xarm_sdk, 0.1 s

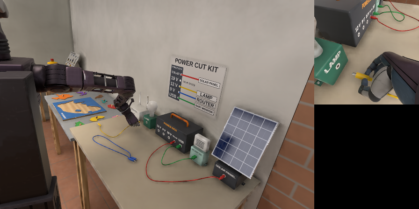R 353 -569 45, 40 -44 -80, -91 -29 -30, 2, tips 15 27 90, 16 47 91, 5 38 54, -9 36 48, -18 35 43. Base. Camera -705 -284 639, 86 -34 -37, -34 -94 8
arm.set_servo_cartesian([353.4, -569.1, 44.7, -159.7, -31.2, -82.8])
arm.set_gripper_position(25)
arm.move_thumb(14.7, 27.3, 90.4)
arm.move_index(15.5, 46.8, 91.2)
arm.move_middle(5.5, 37.8, 53.5)
arm.move_ring(-8.7, 36.0, 48.0)
arm.move_little(-18.2, 35.0, 43.5)
base.move(0.0, 0.0, 0.0)

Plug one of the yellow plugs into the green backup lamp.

arm.set_servo_cartesian([352.8, -595.6, 34.9, -158.9, -31.0, -86.6])
arm.set_gripper_position(0)
arm.move_thumb(15.6, 34.2, 87.5)
arm.move_index(16.6, 40.8, 88.1)
arm.move_middle(5.5, 37.8, 53.6)
arm.move_ring(-9.1, 36.1, 47.9)
arm.move_little(-17.9, 35.0, 43.0)
